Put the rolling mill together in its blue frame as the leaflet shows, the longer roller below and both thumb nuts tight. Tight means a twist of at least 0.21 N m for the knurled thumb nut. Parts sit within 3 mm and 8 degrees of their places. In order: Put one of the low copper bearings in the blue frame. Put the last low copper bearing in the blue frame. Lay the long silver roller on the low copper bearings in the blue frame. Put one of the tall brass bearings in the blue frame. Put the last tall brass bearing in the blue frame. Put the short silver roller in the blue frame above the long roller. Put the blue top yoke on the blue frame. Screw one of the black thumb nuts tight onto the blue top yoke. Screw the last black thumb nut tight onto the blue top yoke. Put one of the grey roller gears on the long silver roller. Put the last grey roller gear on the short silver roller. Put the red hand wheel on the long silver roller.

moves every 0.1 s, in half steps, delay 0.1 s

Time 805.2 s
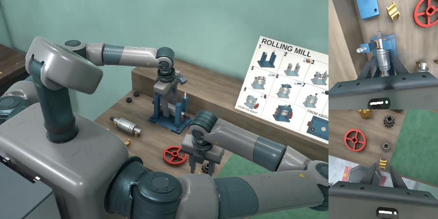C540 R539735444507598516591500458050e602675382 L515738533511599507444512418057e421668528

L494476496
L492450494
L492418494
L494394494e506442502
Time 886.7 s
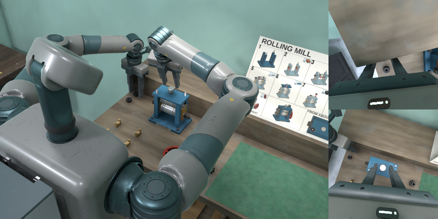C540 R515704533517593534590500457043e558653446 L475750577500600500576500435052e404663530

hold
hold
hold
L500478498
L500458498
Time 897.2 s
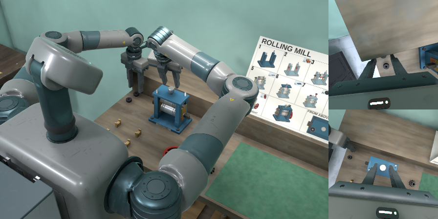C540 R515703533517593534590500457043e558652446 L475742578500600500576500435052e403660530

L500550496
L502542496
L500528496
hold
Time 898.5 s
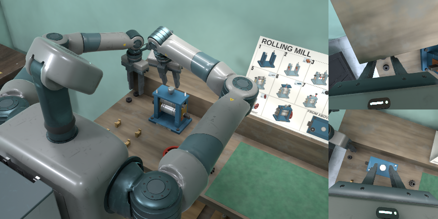C540 R515703533517593534590500457043e558652446 L475744577500600500576500435052e403662530

hold
hold
L498520496
L498542496500498500500
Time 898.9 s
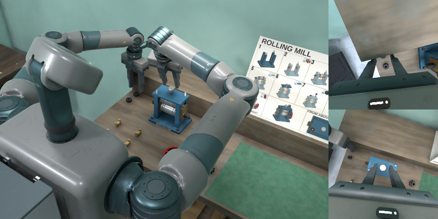C540 R515704533517593534590500457043e558652446 L475742577500600500576500435052e403661530

L496552496e532530499
L498544496
L498526496500500500500
hold
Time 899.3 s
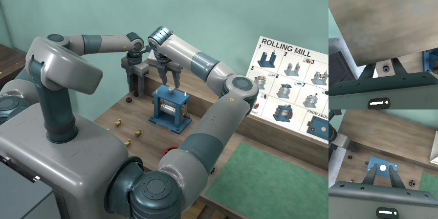C540 R515704533517593534590499457043e558653446 L475749577500600500576500435052e404663530

L500502496
L500500496
hold
hold
L498478496
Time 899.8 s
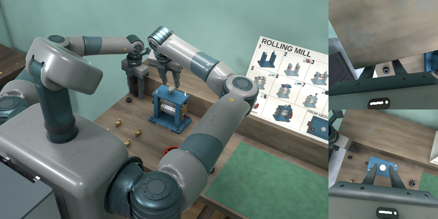C540 R515703533517593534590500457043e558652446 L475751577500600500576500435052e404664530

L496458496
L496446498
L496450496
L498466498
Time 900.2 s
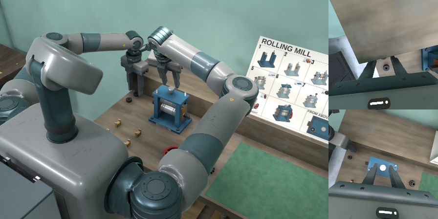C540 R515703533517593534590500457043e558652446 L474745577500600500576500435052e403662530

hold
L498494498
hold
hold
L500520496
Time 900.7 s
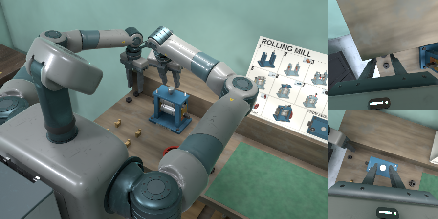C540 R515704533517593534590500457043e558653446 L474742577500600500576500435052e403660530

L502542498
L502552498
L502546498
L502526496502502500500
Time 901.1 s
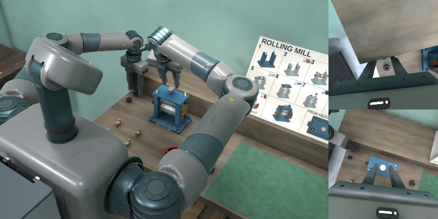C540 R515703533517593534590500457043e558652446 L474747578500600499576500435052e404663530

hold
hold
hold
hold
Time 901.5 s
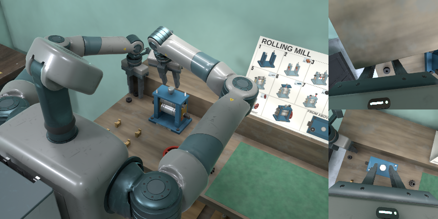C540 R515703533517593534590500457043e558652446 L475751578500600500576500434052e404664530

L500480498
L500462498
L502448496
L502452492
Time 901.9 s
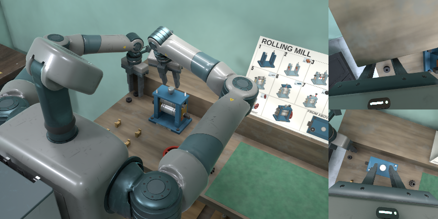C540 R515704533517593534590500457043e558652446 L475747578500600500576500435052e404663530

L500468492
L500484494
hold
hold
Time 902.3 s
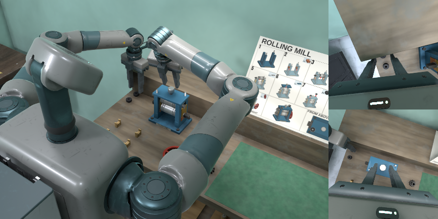C540 R515703533517593534590500457043e558652446 L475742577500600500576500434052e403660530

L498518498
L498538496
L498550496
L500546496
L500528496500500500500
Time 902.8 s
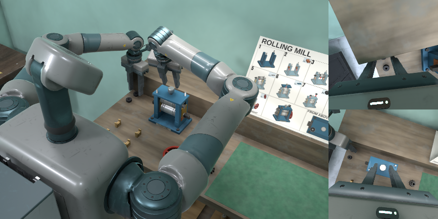C540 R515703533517593534590500457043e558652446 L475747577500600500576500435052e404663530

hold
hold
hold
L500478498
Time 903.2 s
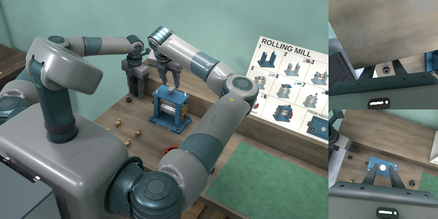C540 R515703533517593534590500457043e558652446 L475751577500600500576500435052e404665530

L502460498
L500446498
L498452496
L496466496
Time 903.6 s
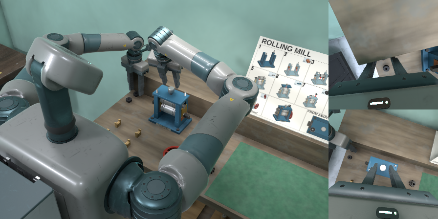C540 R515703533517593534590500457043e558652446 L475745577500600500576500435052e404662530

hold
hold
hold
L500518498
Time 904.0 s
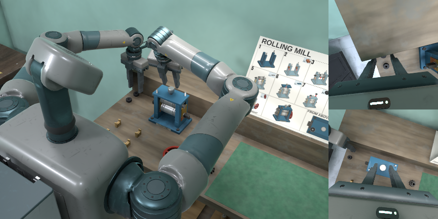C540 R515703533517593534590500457043e558652446 L475742577500600500576500435052e403660530

L500538498
L500550496
L502544496
L500526496
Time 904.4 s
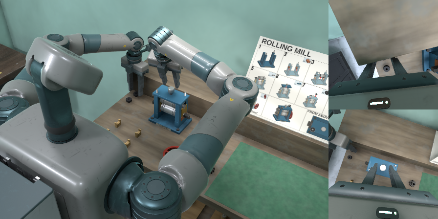C540 R515703533517593534590500457043e558652446 L475748578500600500576500435052e404663530

L500512496
hold
hold
hold
L500480496
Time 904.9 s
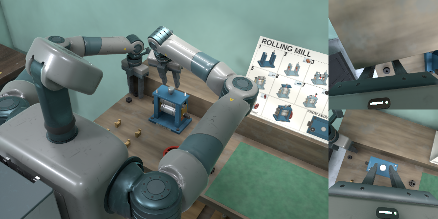C540 R515703533517593534590500457043e558652446 L475751578500600500576500435052e404665530

L500460494
L500448494
L500452492
L500468492
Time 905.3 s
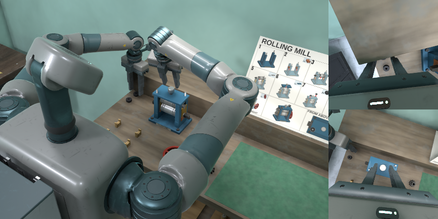C540 R515703533517593534590500457043e558652446 L475745577500600500576500435052e403662530

L500482496500498500500
L500494496
hold
L500498496500500500500
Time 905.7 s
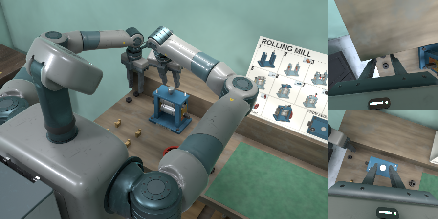C540 R515703533517593534590500457043e558652446 L475742577500600500576500435052e403661530

hold
L498510498
L498530498
L498546498
L500548498
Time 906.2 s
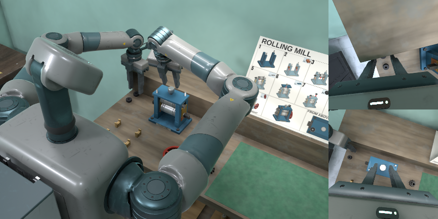C540 R515703533517593534590500457043e558652446 L475745577500600500576500435052e403662530

L500536498
hold
hold
hold
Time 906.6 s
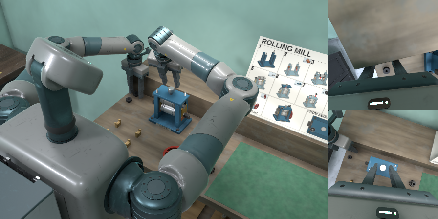C540 R515704533517593534590500457043e558652446 L475751577500600500576500435052e404665530

hold
L500480498e520490499
L500460498
L500448498
L498452496
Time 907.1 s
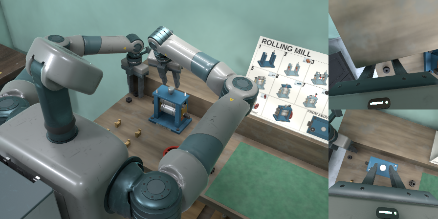C540 R515704533517593534590500457043e558653446 L475749578500600500576500435052e404663530

L500466496
hold
L500494496
hold
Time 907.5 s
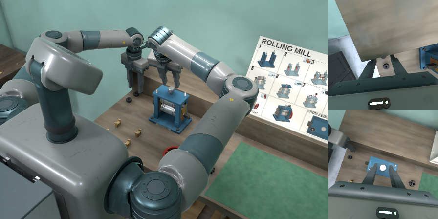C540 R515703533517593534590500457043e558652446 L475743578500600500576500435052e403660530

hold
L498520494
L498538494
L498550494
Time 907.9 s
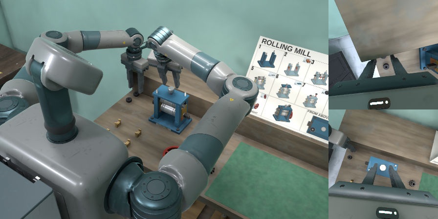C540 R515703533517593534590500457043e558652446 L475744577500600500576500435052e403660530

L498544496
L500528496502502500500
hold
hold
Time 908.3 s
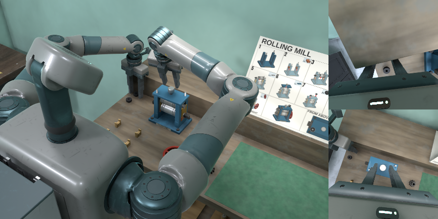C540 R515704533517593534590500457043e558653446 L475750577500600500576500435052e404664530

hold
hold
L498478498
L498458498
L498446498
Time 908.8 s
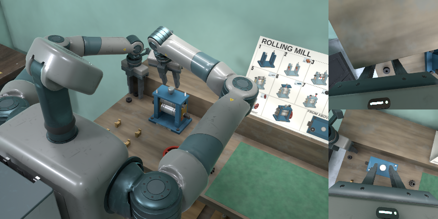C540 R515704533517593534590500457043e558653446 L475751577500600500575500434052e404664530

L498452496
L500466498
hold
hold
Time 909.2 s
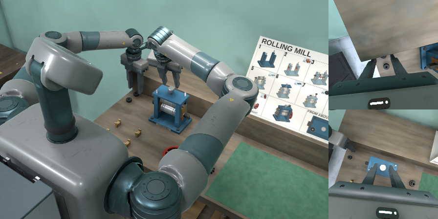C540 R515703533517593534590500457043e558652446 L474743577500600500575500434052e403660530

hold
hold
L500520496500498500500
L500540496
